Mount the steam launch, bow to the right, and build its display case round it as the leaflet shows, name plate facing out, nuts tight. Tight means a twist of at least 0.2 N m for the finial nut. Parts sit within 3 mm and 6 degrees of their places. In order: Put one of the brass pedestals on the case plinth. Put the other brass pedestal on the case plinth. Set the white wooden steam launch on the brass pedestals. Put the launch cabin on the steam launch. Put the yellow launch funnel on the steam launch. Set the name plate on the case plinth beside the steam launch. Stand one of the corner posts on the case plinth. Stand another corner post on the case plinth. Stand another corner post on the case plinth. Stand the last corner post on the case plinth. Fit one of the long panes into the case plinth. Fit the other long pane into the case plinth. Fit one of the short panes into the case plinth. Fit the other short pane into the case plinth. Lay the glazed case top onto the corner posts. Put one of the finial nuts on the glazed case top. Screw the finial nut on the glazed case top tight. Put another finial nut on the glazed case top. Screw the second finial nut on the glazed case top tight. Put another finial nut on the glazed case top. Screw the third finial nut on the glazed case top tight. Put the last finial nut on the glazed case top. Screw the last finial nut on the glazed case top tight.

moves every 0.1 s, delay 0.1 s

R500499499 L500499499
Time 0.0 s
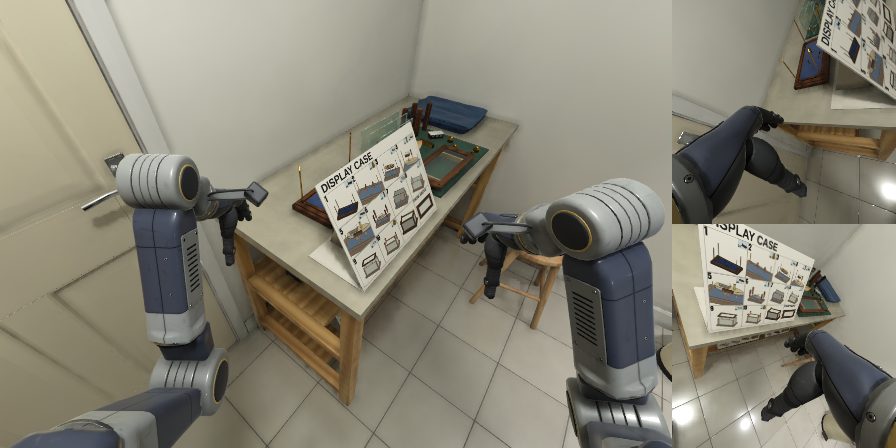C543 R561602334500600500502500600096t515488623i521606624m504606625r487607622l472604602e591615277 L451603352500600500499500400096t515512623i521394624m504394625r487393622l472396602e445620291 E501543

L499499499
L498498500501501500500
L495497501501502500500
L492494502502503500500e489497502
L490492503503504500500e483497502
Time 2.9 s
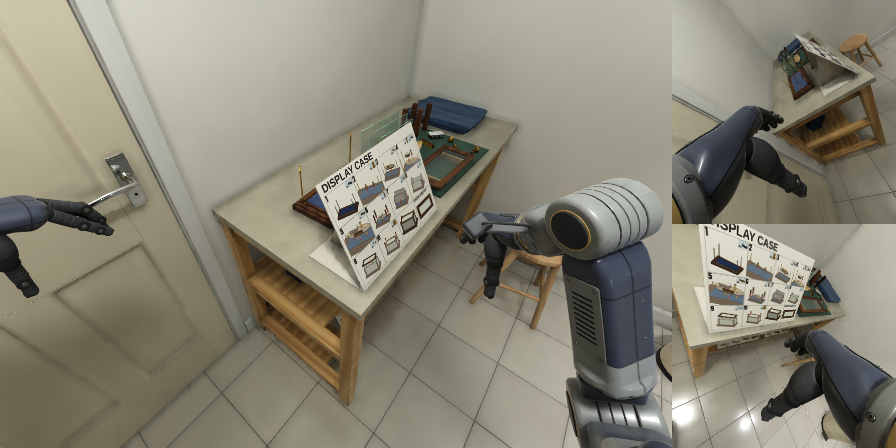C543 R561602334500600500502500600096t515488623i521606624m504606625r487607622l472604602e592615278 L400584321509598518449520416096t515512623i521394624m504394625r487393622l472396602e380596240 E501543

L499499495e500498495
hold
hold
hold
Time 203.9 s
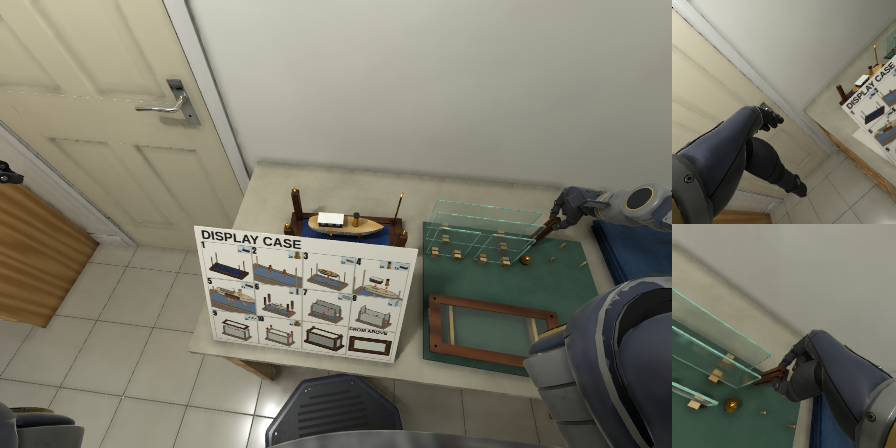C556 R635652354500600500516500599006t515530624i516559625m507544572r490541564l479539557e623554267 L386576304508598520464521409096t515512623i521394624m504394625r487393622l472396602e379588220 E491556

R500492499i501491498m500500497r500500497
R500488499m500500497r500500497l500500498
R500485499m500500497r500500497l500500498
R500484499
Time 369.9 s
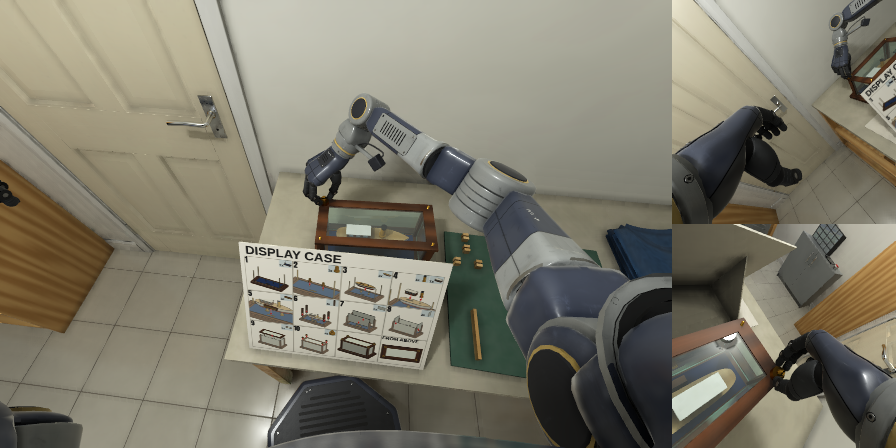C556 R492650369500600500408499461015t515532624i524561625m506562625r490540566l479539560e558588321 L385580302508598519465521409066t515494625i521413625m504413625r488412622l473411609e381590217 E491556

R503506498501539499500m500496499r500500497e540516484
R502505498500544500500t502506499i499496499r500500497l500500497e538516482
R501505498500543500500r500500497l500501498e529511485
R500505498500541500500t502505499i499497500r500501498e519514484
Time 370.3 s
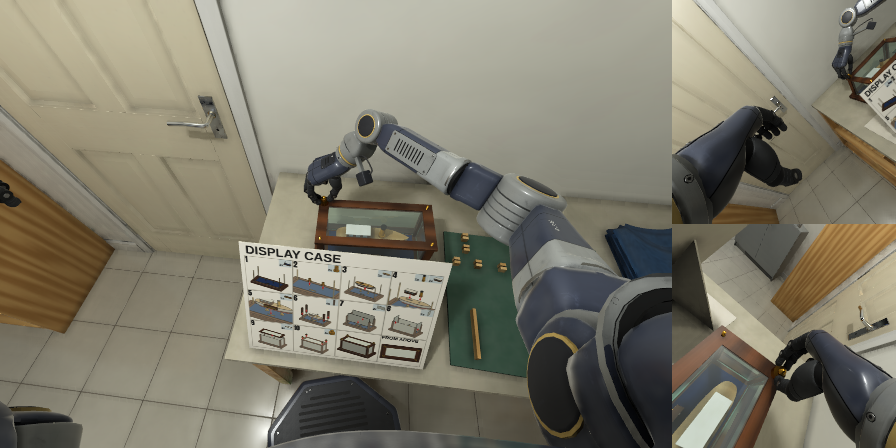C556 R491651370501600500400501507014t514534623i524562625m506563625r490540563l479539557e571593316 L385580302508598520465521409066t515494625i521413625m504413625r488412622l473411609e381590218 E491556

R499505497500541501500l500501499e507527479
R499505498500542501500e494536477
R500505499500543501500e487531481
R500505499501544500500e483522488
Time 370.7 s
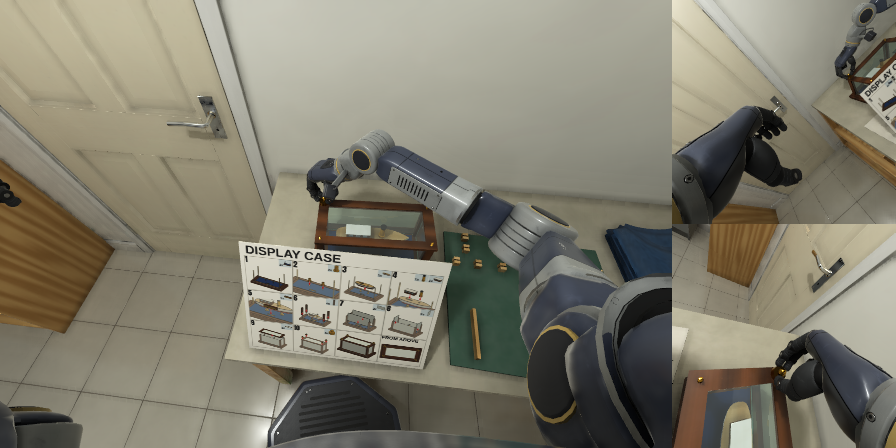C556 R491651370501600500423501564013t513534624i523562625m506562625r490541562l478540556e574602309 L385580302508598520465521409066t515494625i521413625m504413625r488412622l473411609e381590218 E491556

R499505499501545500500e476516495
R499505499500549500500e468511501
R499505500500552500500e461505506
R500505500501553500500e455499509
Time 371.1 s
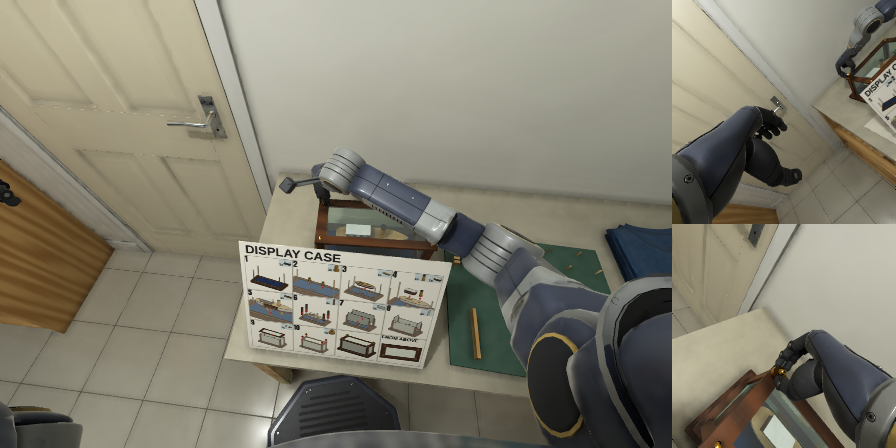C556 R491651370500600499472501596013t513534623i523562625m506562625r490541562l478540556e564609307 L385580303508598520465521409066t515494625i521413625m504413625r488412622l473411609e381590218 E491556

R500505500501553500500e452493510
R500505501501553500500e448488509
R500505501501552500500e447484507
R501505501501550500500e448479505
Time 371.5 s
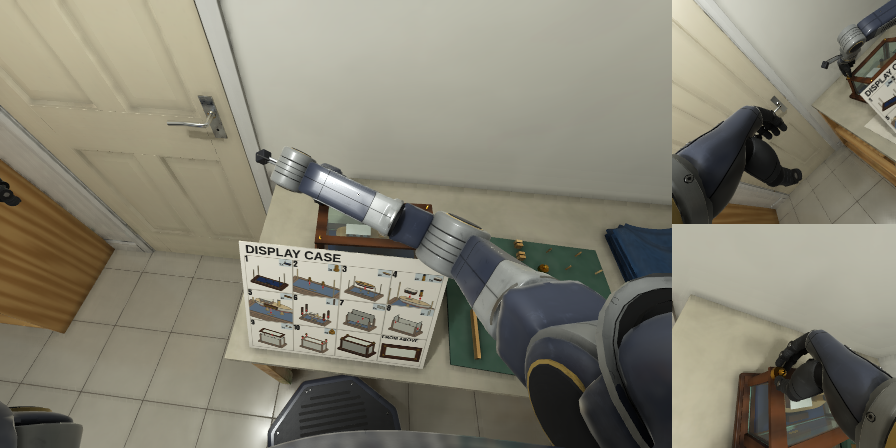C556 R491650370500600499550501587013t513534623i523561625m506562625r490541562l478540556e544606311 L385580303508598520465521409066t515494625i521413625m504413625r488412622l473411609e381590218 E491556

R501503501501543500500t502504499i500499499m500498499e454477504
R501499500501524500500t501501500i500499500m500499500
R501495500t500499500i500501500m500501500
R501494500t500497500i500502500m500502500
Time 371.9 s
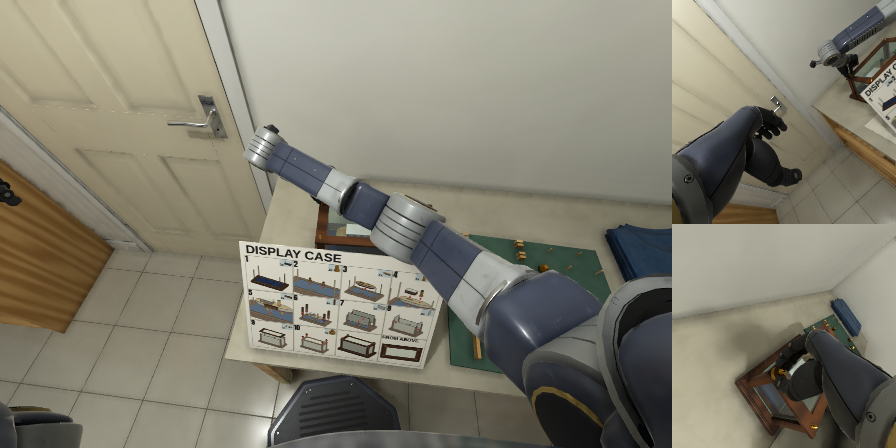C556 R491650370500600499594500535013t512534623i523561625m506562625r490541562l478540556e527597313 L385580303508598519465521409066t515494625i521413625m504413625r488412622l473411609e381590218 E491556

Rt500496500i500504500m500503500
Rt501496500i500505500m500504500r500500501l500500501
Rt502496501r500500502l500499502
Rr500499503l500499503
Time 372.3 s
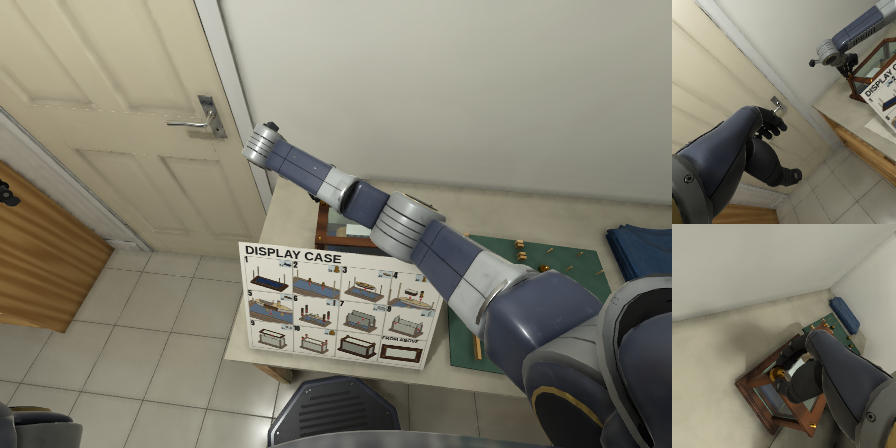C556 R491649370500600500594500535020t512530623i523565625m506565625r490541562l478540556e527597312 L385580302508598520465521409066t515494625i521413625m504413625r488412622l473411609e381590217 E491556

Rr500500502
Rt501499500r500500502
Rl501500501e502492506
Re504488509
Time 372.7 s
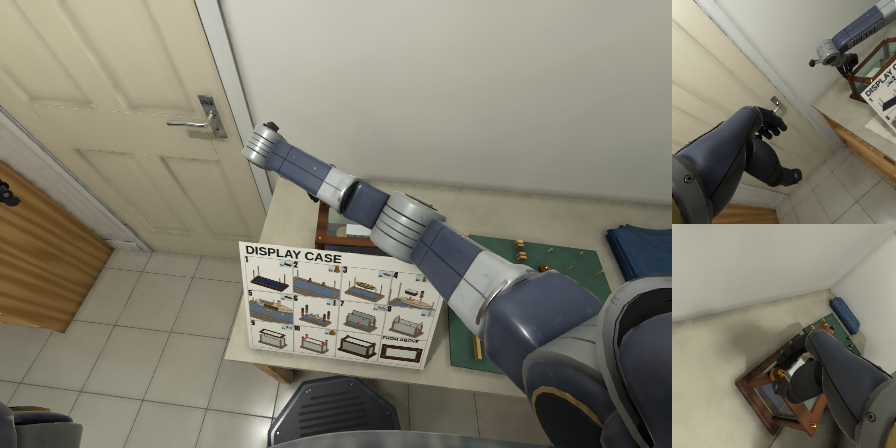C556 R491649370500600500594500535024t514527624i523567625m506567625r490540565l478539559e527597312 L385580302508598519465521409066t515494625i521413625m504413625r488412622l473411609e381590217 E491556

Re503489508
Re501490507
hold
hold
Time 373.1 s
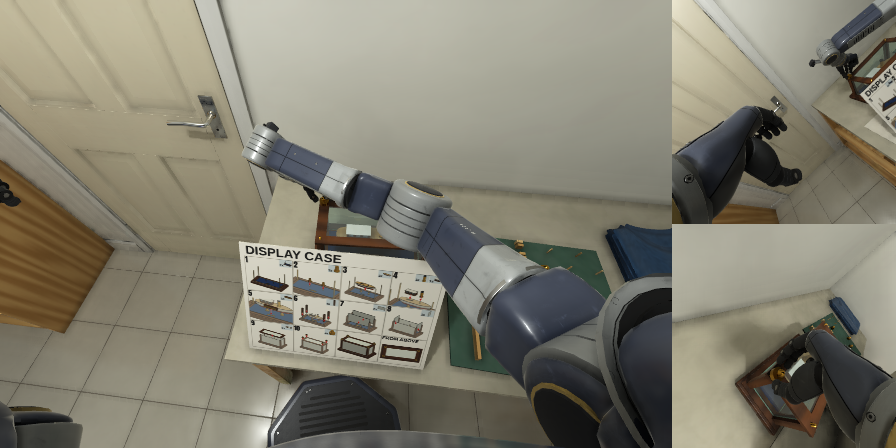C556 R491649370500600500594500535025t515527624i523567625m506567625r490540566l479539559e529593316 L385580302508598520465521409066t515494625i521413625m504413625r488412622l473411609e381590217 E491556

hold
R501499499500479500500
R501499499500458500500e543513503
R502500498500451500500
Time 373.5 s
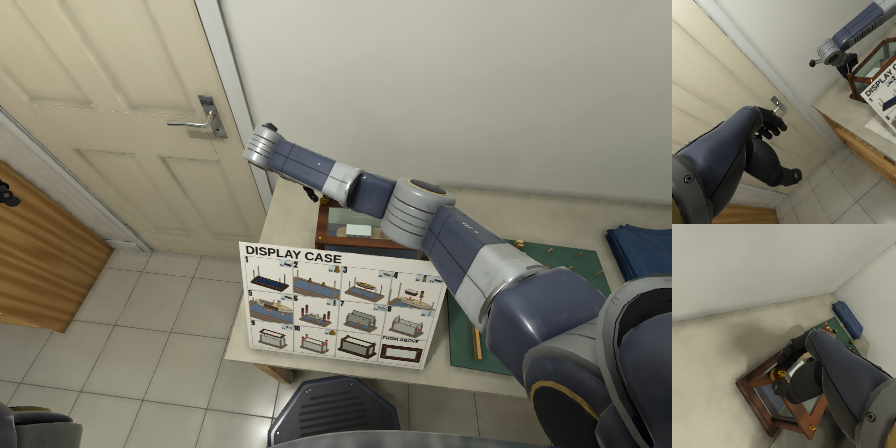C556 R491649370500600500592500539025t515527624i523567625m506567625r490540566l479539559e534594316 L385580302508598519465521409066t515494625i521413625m504413625r488412622l473411609e381590217 E491556

R502500497500450500500
R501500497500450500500e551505496
R501500498500450500500
R501499498500450501500e547496493
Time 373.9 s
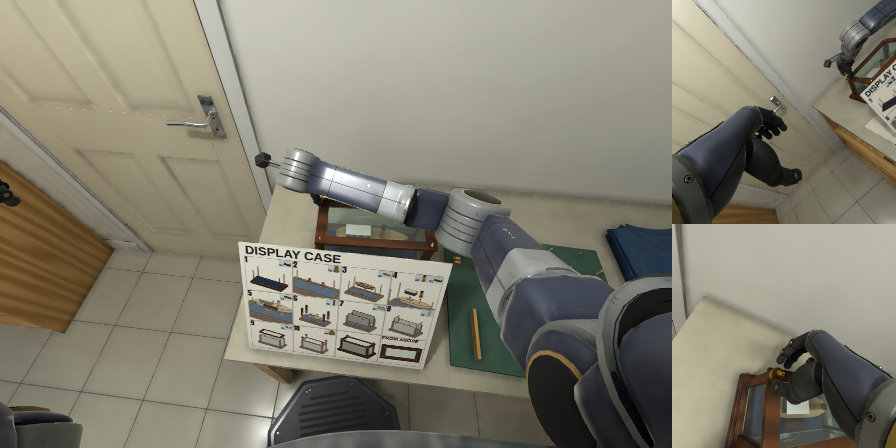C556 R491649370501600500531500595025t515527624i523567625m506567625r490540566l479539559e556598316 L385580302508598520465521409066t515494625i521413625m504413625r488412622l473411609e381590217 E491556

R501499498499450501500
R502499499500453500500
R502499499500456501500e525485499
R502499499499459501500
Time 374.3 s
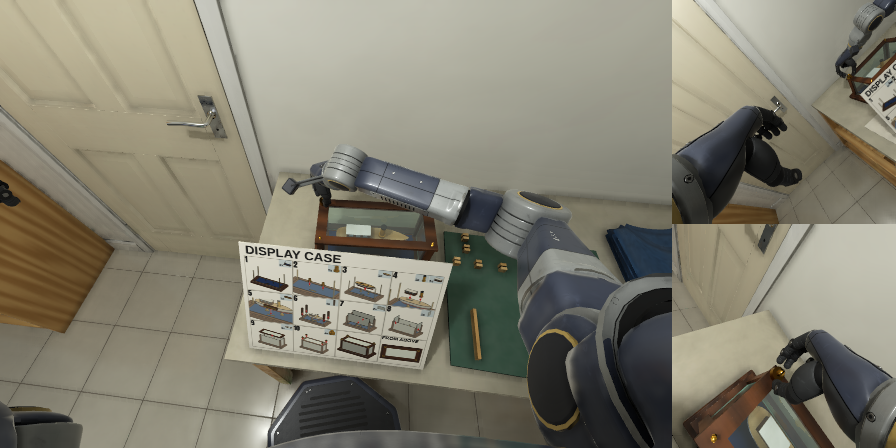C556 R491649369501600500465501594025t515527624i523567625m506567625r490540566l479539559e574596313 L385580302508598520465521409066t515494625i521413625m504413625r488412622l473411609e381590218 E491556

R503498501500463501500
R502499501500465501500e501488506
R502499501499466501500
R502498501499465500500
